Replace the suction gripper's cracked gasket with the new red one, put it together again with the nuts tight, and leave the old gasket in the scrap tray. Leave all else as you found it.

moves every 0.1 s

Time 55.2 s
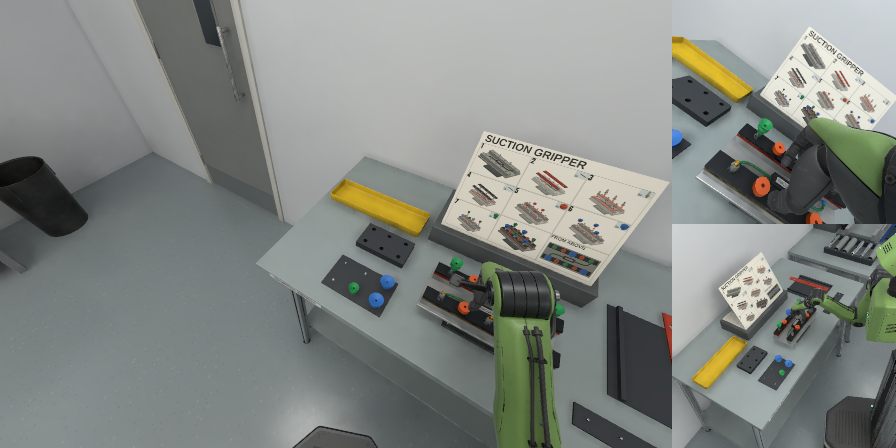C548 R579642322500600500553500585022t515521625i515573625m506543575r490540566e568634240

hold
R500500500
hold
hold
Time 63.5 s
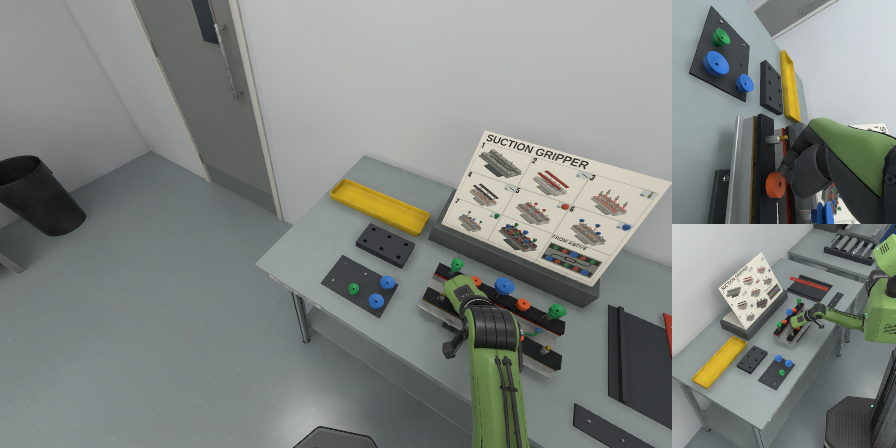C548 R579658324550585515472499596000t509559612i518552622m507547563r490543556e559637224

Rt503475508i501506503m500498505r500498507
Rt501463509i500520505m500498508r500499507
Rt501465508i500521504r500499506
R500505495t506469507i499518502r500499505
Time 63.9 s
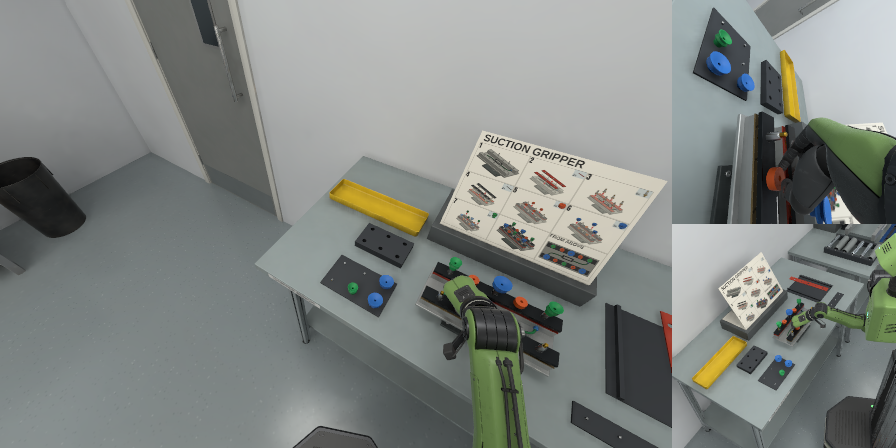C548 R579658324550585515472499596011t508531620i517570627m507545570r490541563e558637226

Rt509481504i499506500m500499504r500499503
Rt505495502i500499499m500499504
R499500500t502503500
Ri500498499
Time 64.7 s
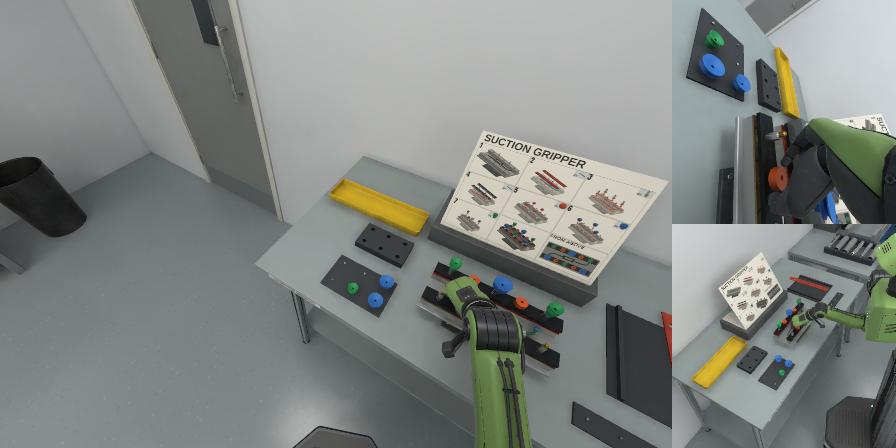C548 R579657323545588513480496598023t514520624i516573626m507544574r490540566e559637225

R502492500504515512500
R502492500503515512500
R502492501502515512500
R502493501502515512500
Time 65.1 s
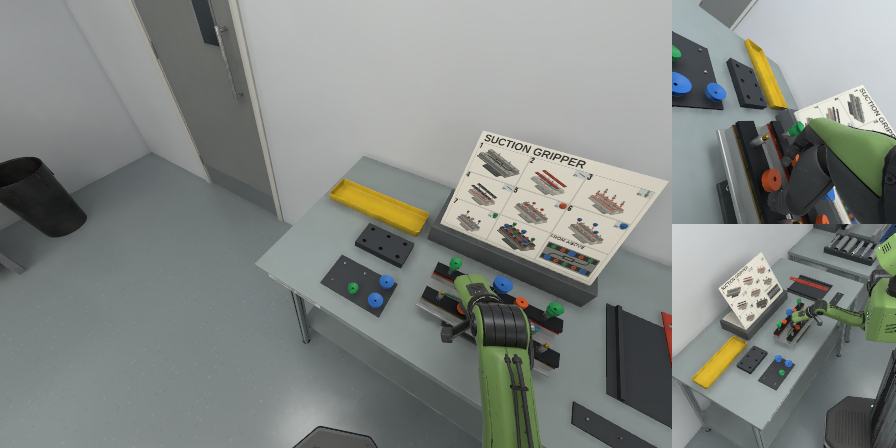C548 R579654323531595509502490599022t515521624i515573626m507544574r490540566e562636227

R502493501501515512500
R502493500500516512500
R502492500500516511500
R503493499500516511500
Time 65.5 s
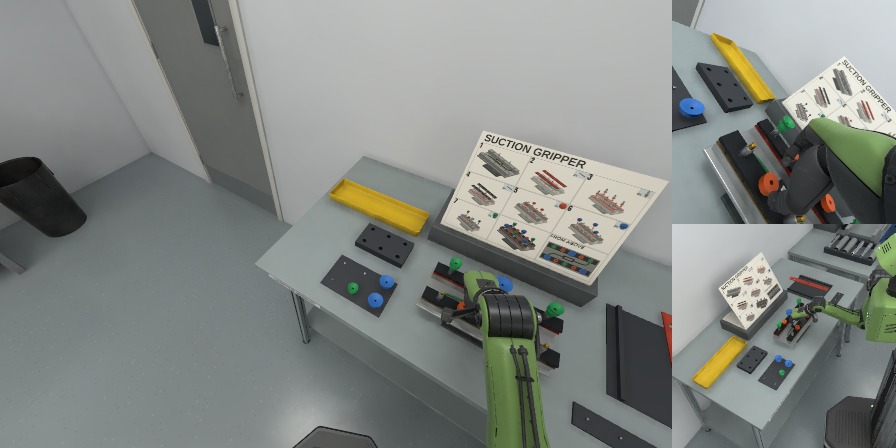C548 R579652323516599505526491596022t515521624i515573626m507544574r490540566e564636231

R505494499499516510500
R508495496499517509500
R512496493499518508500
R518497489499519506500
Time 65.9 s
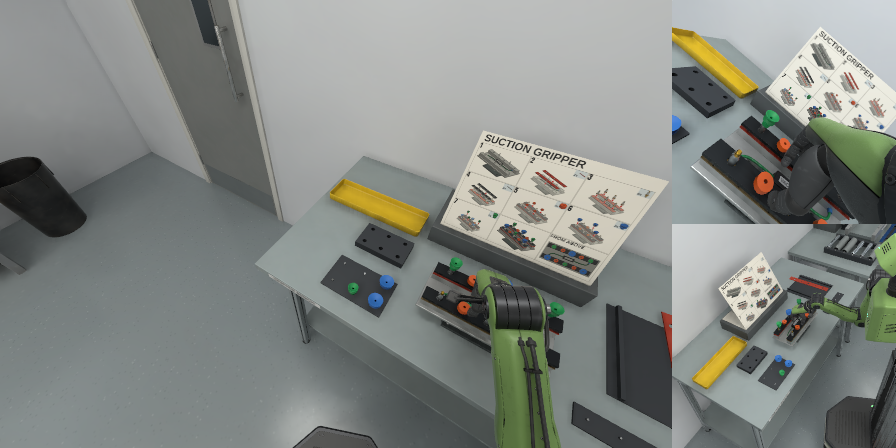C548 R582650322504600502550497587022t515521624i515573626m507544574r490540566e569635233

R523499485499519504500
R528501481499519502500
R531503479499519500500
R532504479500519500500
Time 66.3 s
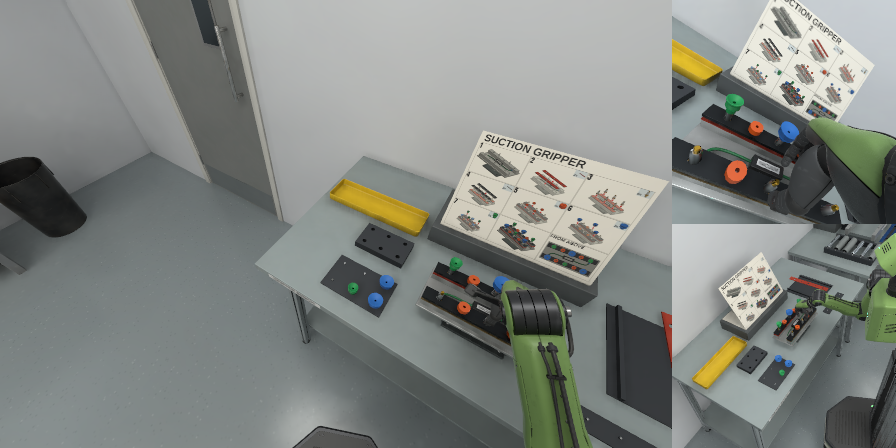C548 R592650315500600500571500570022t515521624i515573626m507544574r490540566e578631229

R530506480500518499500
R525510483499513499500
R518514488498506498500
R509517494497498498500
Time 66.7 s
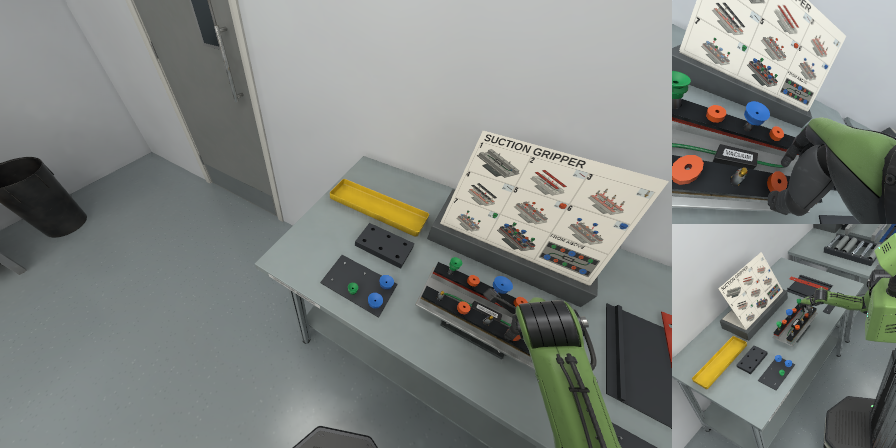C548 R602654308501600499583500556022t515521624i515573626m507544574r490540566e586627223

R503516498498494498500
R500510500
hold
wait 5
Rt500505500i500494500
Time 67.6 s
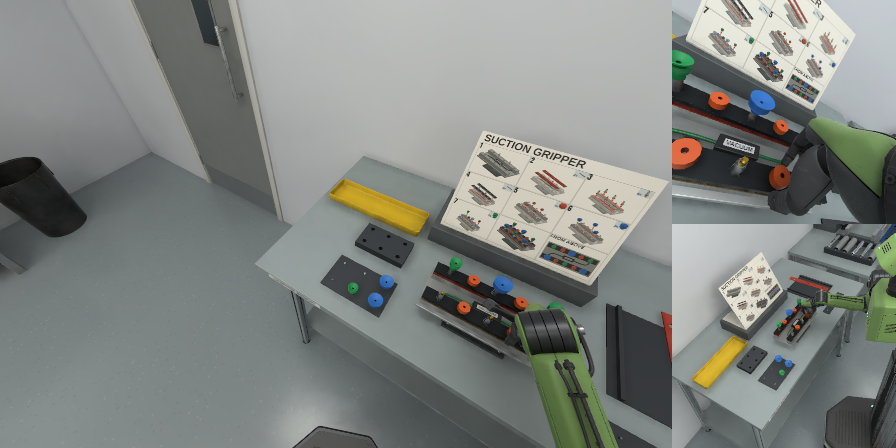C548 R603658307502600497580500560022t515521624i515573626m507544574r490540566e585627221

hold
Ri500494500
Rt500504500i500493500
Rt500504500i500494500
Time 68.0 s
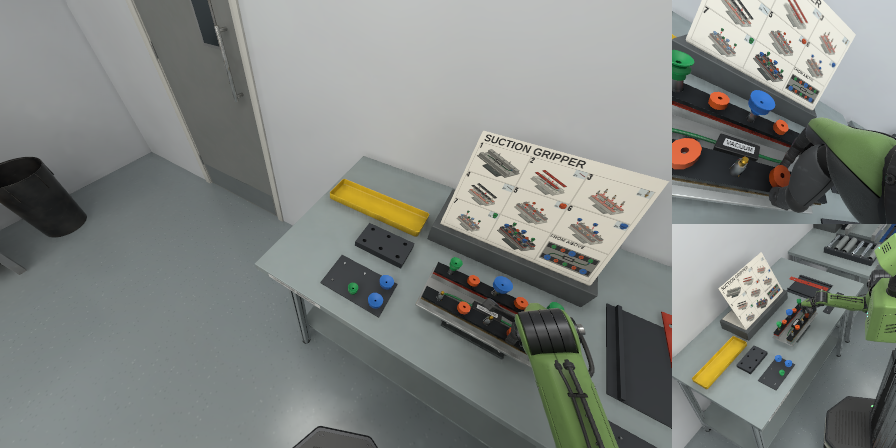C548 R603658307502600497580500560014t515526624i515566626m507544574r490540566e585627221

Rt500504500i500498499
R499500500499500500500t500503499i501493498
Rt502522493i504475491m500500498r500500498
R499500500500500500500t504538483i508460480m500500497r500500497
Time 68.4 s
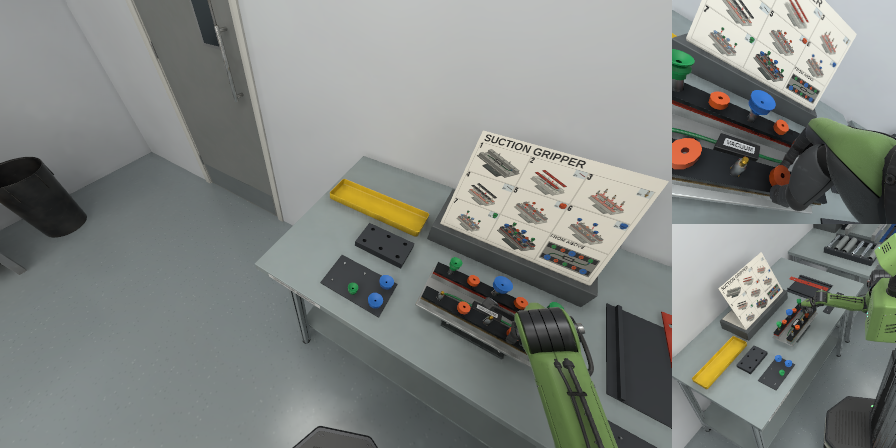C548 R603658307502600497580500560010t515529624i515564626m507544574r490540566e585627221

Rt506545475i510453470m500500497
R499499500i510454471m500500497r500500497
R499499500m500500497r500500497
Rm500500497
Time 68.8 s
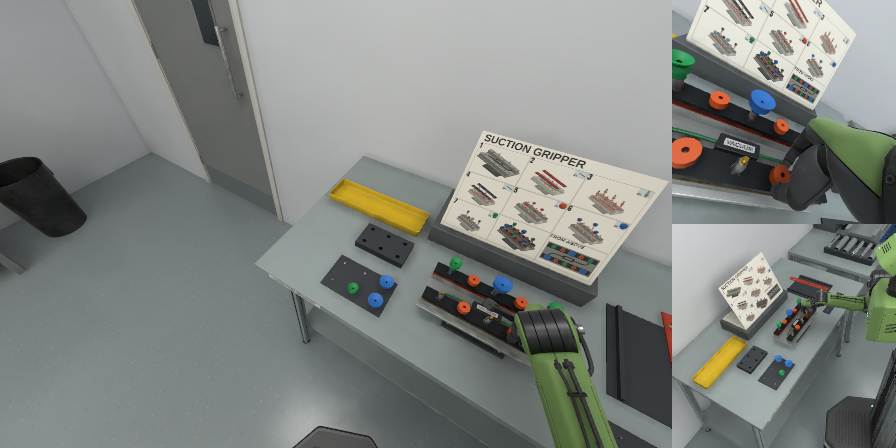C548 R603659307502600497580500560008t516531624i515565626m507544570r490541562e585627221

Rt505543476i510452470m500500497r500500497
hold
R500499501499499500500m500500497r500501497
R499499501497495498500
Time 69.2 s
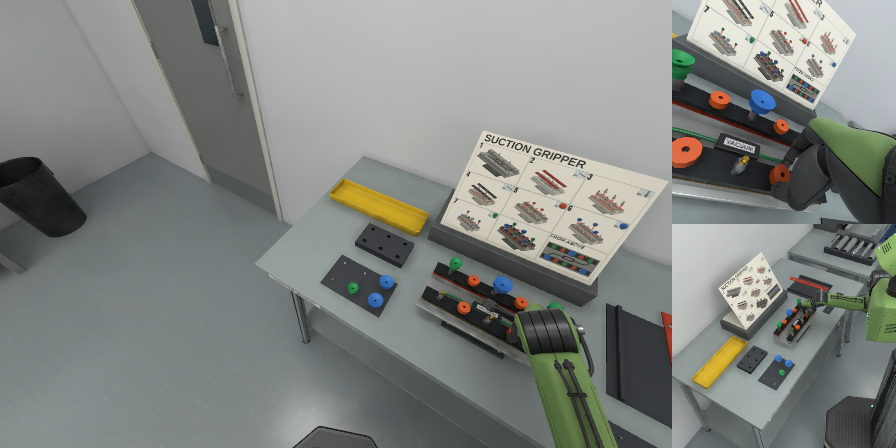C548 R603658307502600497580500560008t516531624i515565626m507544567r490541559e585627221

R498499501496491497500i510452470m500500497r500501498
R498499502496489496500
R498499502496489496500
R498499502496489496500m500501498r500501499
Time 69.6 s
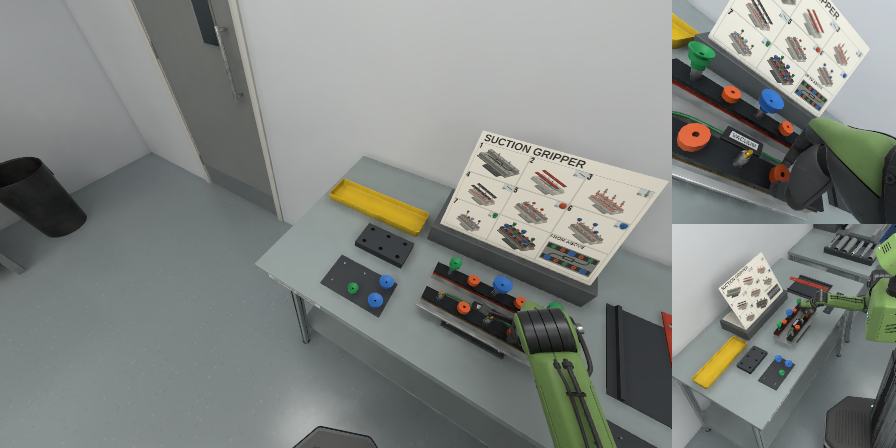C548 R603658307508599492571500570008t518531624i515565626m507544564r490542557e585628221

R498499502496490496500
R498499502497492497500
R498499502498494498500t500541477
R498499502499495498500
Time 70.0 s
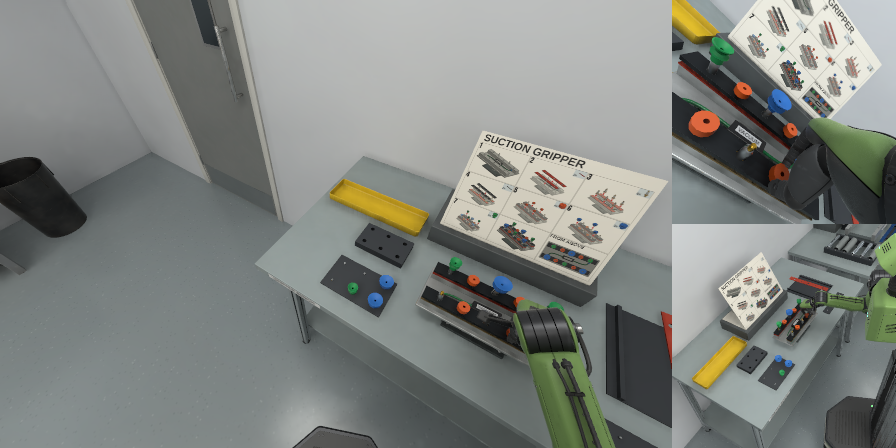C548 R603658307514598488563501578008t521532623i515565626m507545562r490543556e584628221

R498499502499495498500
R498499502499495498500
R498499502499495498500t497541478i511451469
R498499502499495498500
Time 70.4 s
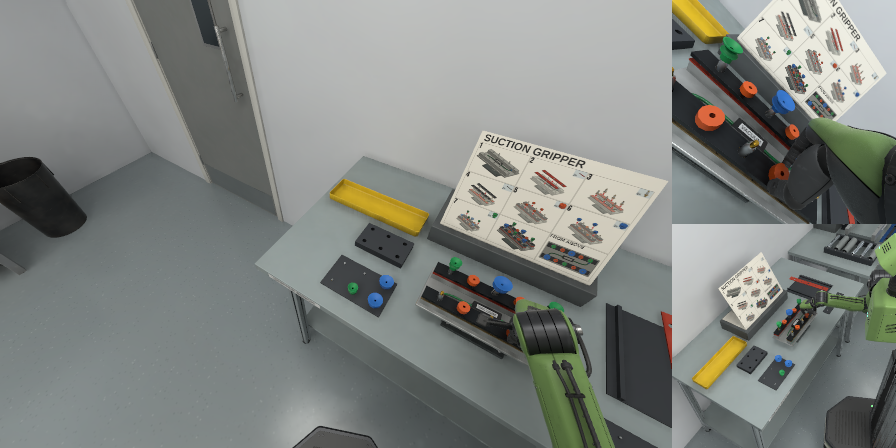C548 R603658307517598487558500582008t522532623i515565626m507545562r490543556e584628221

R498499503499495498500
R498499503499495498500
R498499503500495498500t495540478i511450468
R498499503500495498500
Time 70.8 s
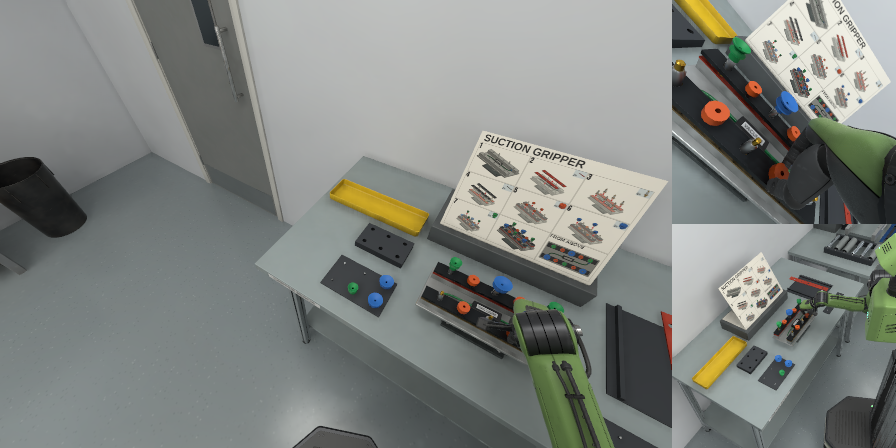C548 R603658307521597487553500585008t523532623i515565626m507545562r490543556e584628221

R498499503499494498500t493540478
R498499503499494498500
R498499503499494498500
R498499503500494498500
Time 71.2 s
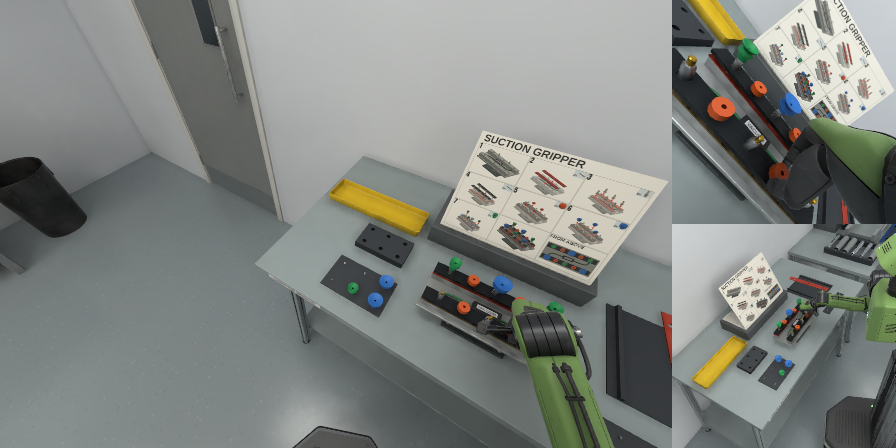C548 R603658307524596486548501588008t523533623i515566626m507545562r490543556e584628220

R497499503500494498500t491540478i510449467
R497499503500494498500
R497499503499494498500
R497499503500494498500t490539478i510449466
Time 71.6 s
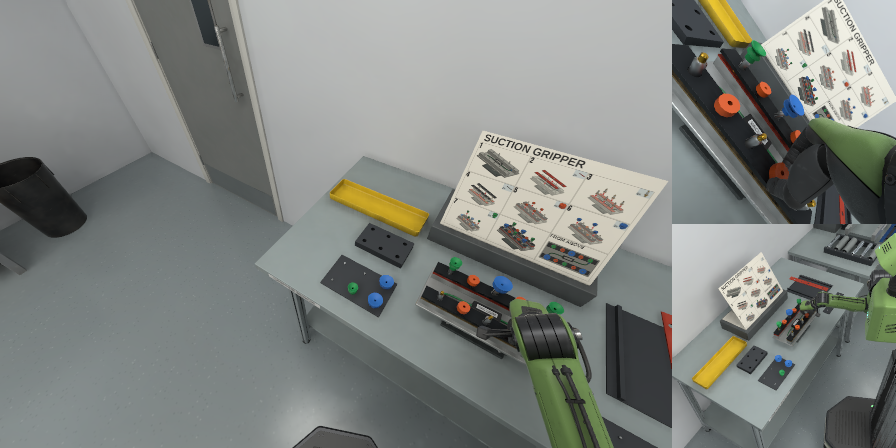C548 R603658307528595486542501591007t523533623i515566626m507545562r490543556e584628219

R497499503500494498500
R497499503500494498500
R497499504499494497500
R497499504500494497500
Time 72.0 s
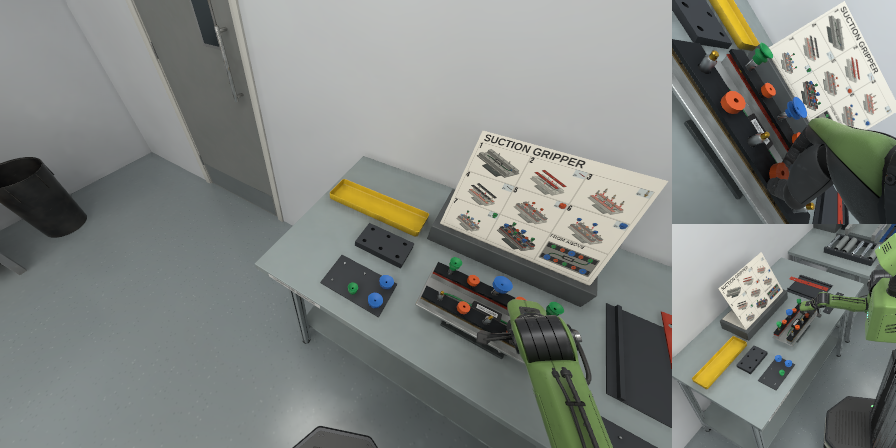C548 R603658307531594487536501593008t522533623i515566626m507545562r490543556e584628219

R498499503500494497500
R498499503500494497500
R498499503500494497500t492539479i510448466
R498498503500495498500
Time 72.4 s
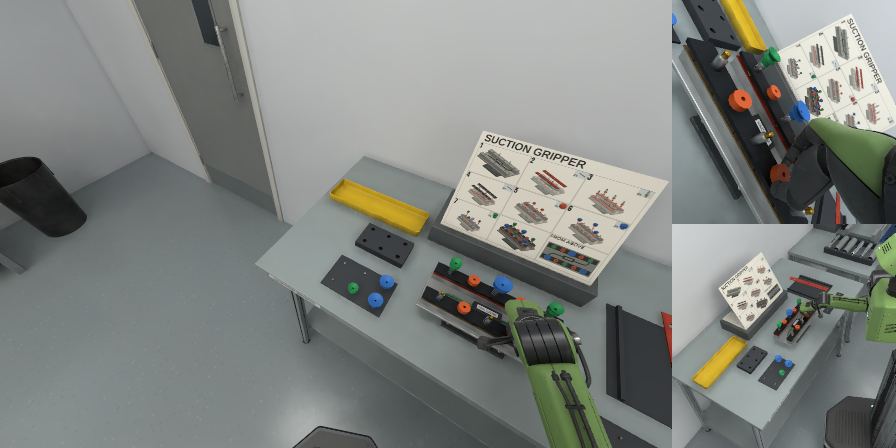C548 R603659307535593489530500596009t514532623i516565625m507545562r490543556e584628217

R499498502499495498500t497540478i508450468
R499498501499495497500
R499498500499495497500t505541478i506453470
Rt509541479i506453471
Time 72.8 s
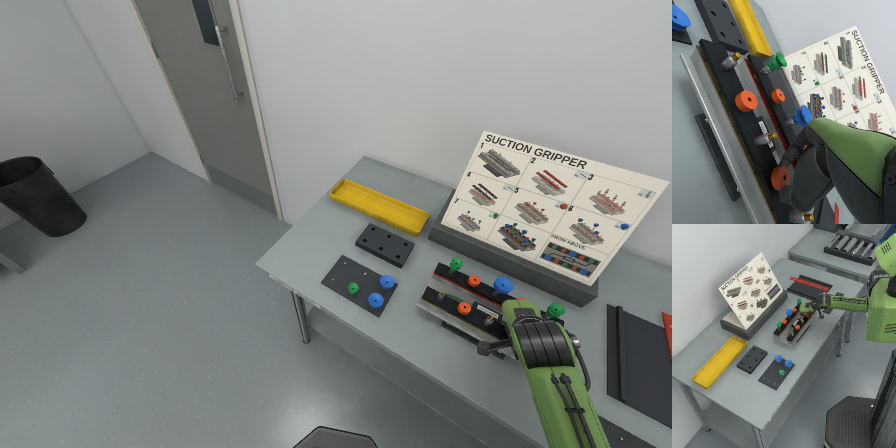C548 R603659307539592491523500597007t504532622i518563624m507545562r490543556e584628216

hold
Rt512541479
hold
R500500499500500500500
Rt513541478i506454472
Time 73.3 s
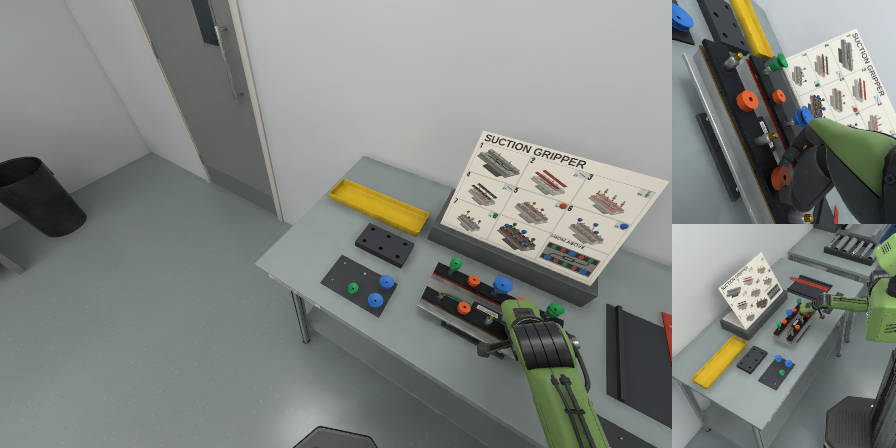C548 R602659307539592492522499597007t504532622i518563624m507545562r490543556e584628215

hold
Rt515541478
R500500500500500500500
Rt516542478i507454472
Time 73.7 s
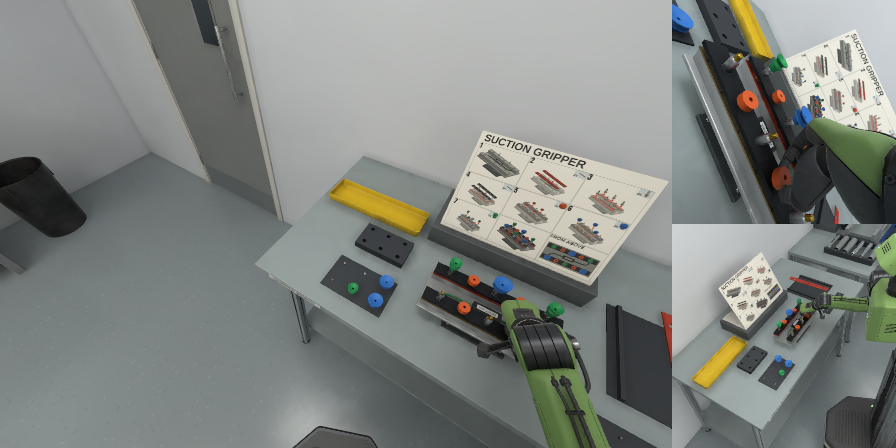C548 R602659308539592493522498598008t505531623i518563624m507545562r490543556e584627215

hold
Rt517542477
Rt515537482i506459478
Rt507517495i502481494
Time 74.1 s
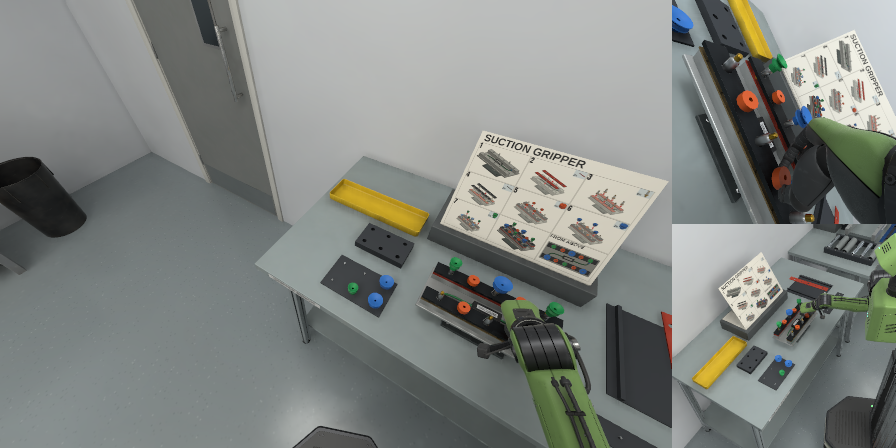C548 R602659308539592493522498598008t506531623i517563624m507545562r490543556e584627215

Rt499500500i500501500
Rt499499500i500502500
Rt500498500i500504500
Rt501497499i500504500
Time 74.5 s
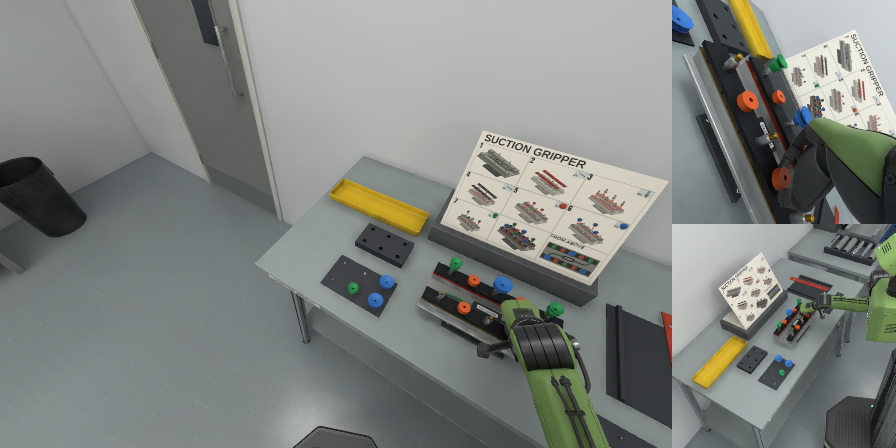C548 R602659308539592493522499597012t505528623i517566625m507545562r490543556e584627215

Rt505490500i499509500m500499504r500499504
Rt507492501m500498507r500498506
Rt507495501i498504500m499499508r500497507
Rt505499501i498499500m499500506r500499505
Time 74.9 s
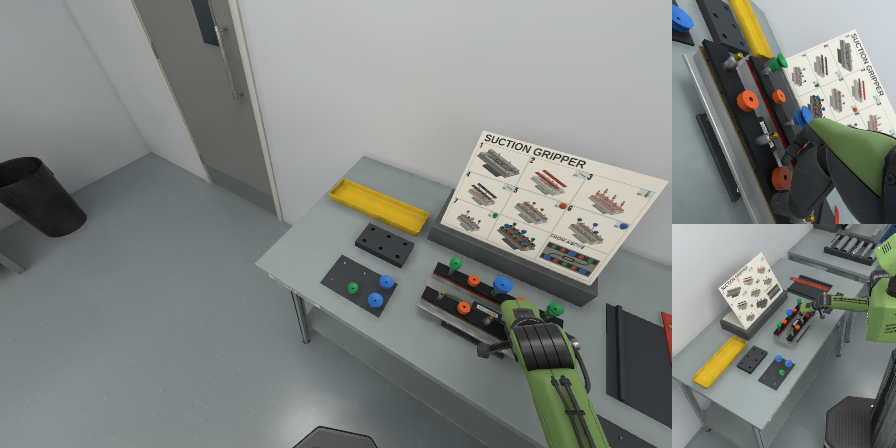C548 R602659308539592492522499597024t511520624i516574625m507543569r490540562e584628215

R500499500m500500505r500500504
R501495500501505502500t502501501
R502490500504511505500m500500502
R502487500506515507500r500500501
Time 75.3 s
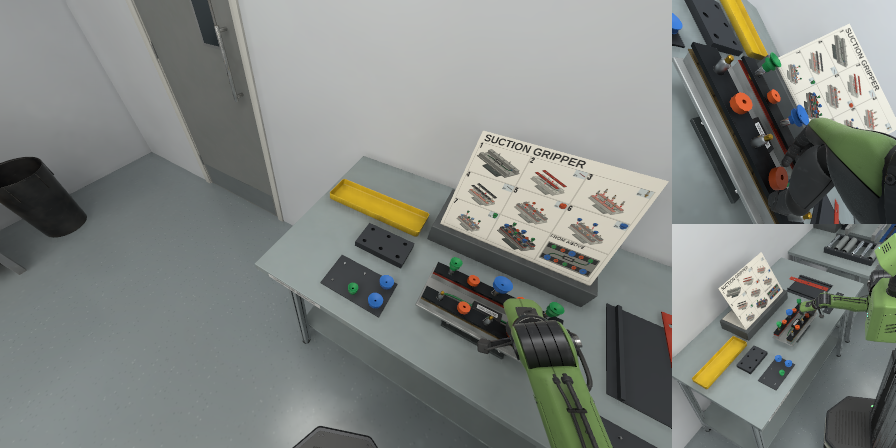C548 R603657308535593492529497596022t514521625i515573625m507543573r490540565e585627216

R501488499507516508500
R501489499507516508500
R501489500507517508500
R502489500506517507500
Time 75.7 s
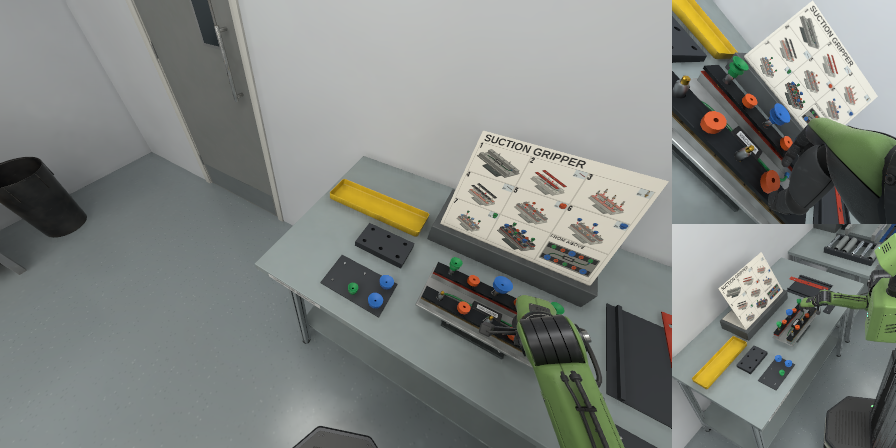C548 R602652308523597495551493586022t515521625i515573625m506543574r490540566e587626218

R502490500505517507500
R502491500504517507500
R501491500504518507500
R501491499504518507500
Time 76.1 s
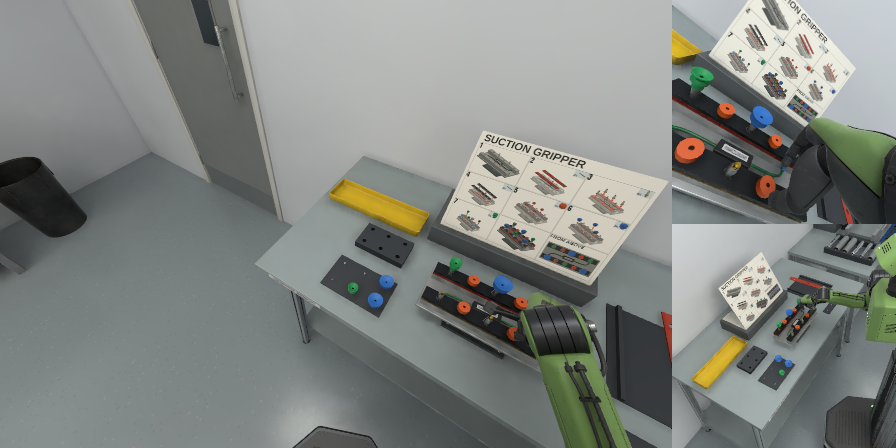C548 R603649308512599497571494570022t515521625i515573625m506543574r490540566e588626221

R501491499503518507500
R501491500502518507500
R501492500502518506500
R501494500501512504500
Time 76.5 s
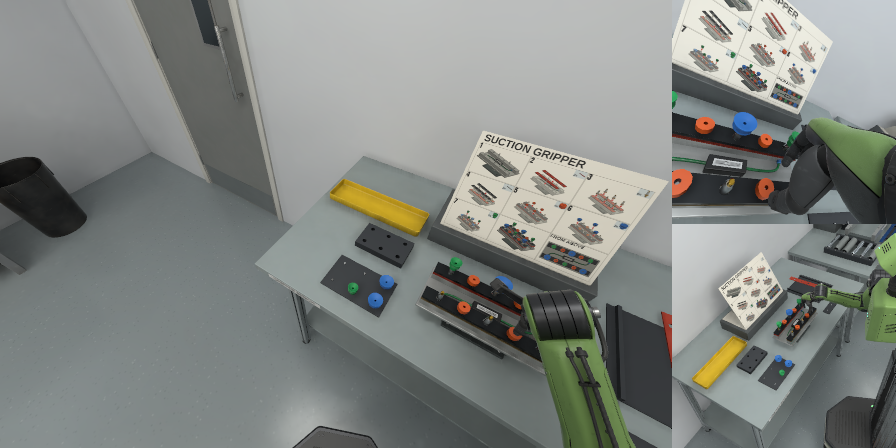C548 R603645308501600500587499549022t515521625i515573625m506543574r490540566e588626227

R501497500500505502500
hold
R500500499500500500500
Ri500500501
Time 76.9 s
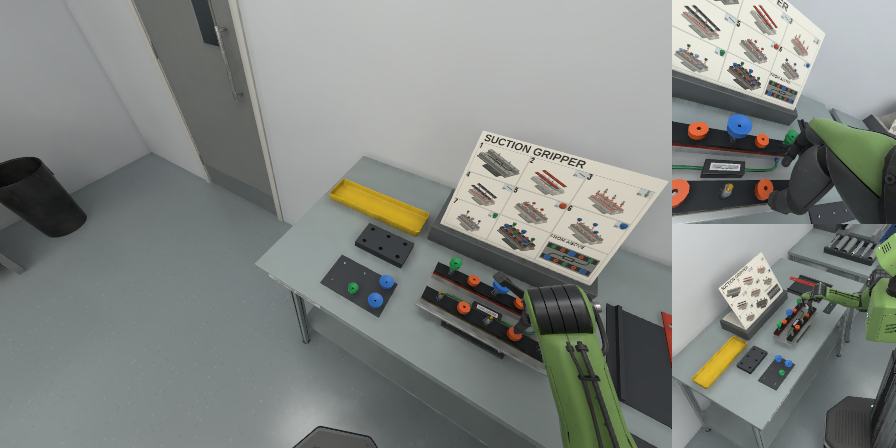C548 R603645308500600500590500545022t515521625i515573625m506543574r490540566e588626228

Rt500498500i500504501m500500503
Rt500489501i502513502m499503518
Rt500477501i505523501m498522541
Rt501472499i507525499m499545546
